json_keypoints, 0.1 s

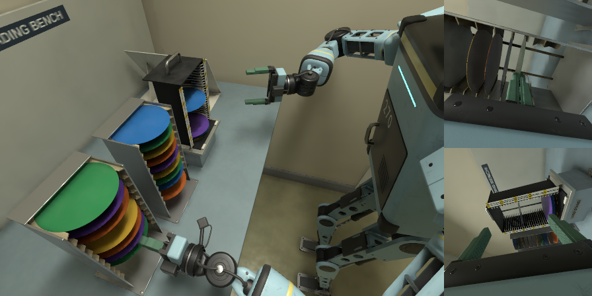R 505 -141 260, 93 37 0, 0 -1 -100, 110. L 635 417 147, 100 0 0, 0 0 -100, 0. Base. Camera 361 543 694, 24 -64 -73, -95 -31 -4
{"right": {"points": [393.4, -185.7, 260.4, 504.8, -140.9, 325.2, 504.9, -141.6, 195.2]}, "left": {"points": [515.1, 417.5, 146.8, 635.1, 416.9, 136.9, 635.1, 416.9, 156.9]}, "base": [0.0, 0.0, 0.000]}

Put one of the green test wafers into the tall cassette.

{"right": {"points": [393.2, -185.7, 260.2, 504.6, -141.0, 325.0, 504.7, -141.6, 195.0]}, "left": {"points": [513.1, 417.5, 147.9, 633.1, 416.9, 137.9, 633.1, 416.9, 158.0]}}
